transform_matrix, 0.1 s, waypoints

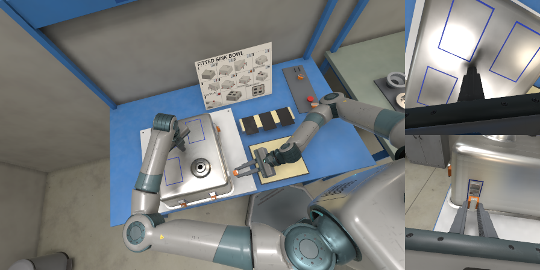R 368 210 72, 24 79 -56, 96 -29 0, 23. L 580 388 186, 0 0 -100, 28 -96 0, 0. Base. Camera 221 351 1018, 40 -9 -91, -49 -86 -13
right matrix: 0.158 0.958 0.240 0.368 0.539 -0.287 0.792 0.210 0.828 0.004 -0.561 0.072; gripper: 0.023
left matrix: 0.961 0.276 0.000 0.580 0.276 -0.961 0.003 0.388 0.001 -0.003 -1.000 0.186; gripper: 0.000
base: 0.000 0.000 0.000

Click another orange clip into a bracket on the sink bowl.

right matrix: 0.170 0.955 0.242 0.374 0.536 -0.296 0.790 0.224 0.827 -0.004 -0.563 0.055; gripper: 0.000
left matrix: 0.961 0.275 0.001 0.579 0.275 -0.961 -0.003 0.386 0.000 0.003 -1.000 0.166
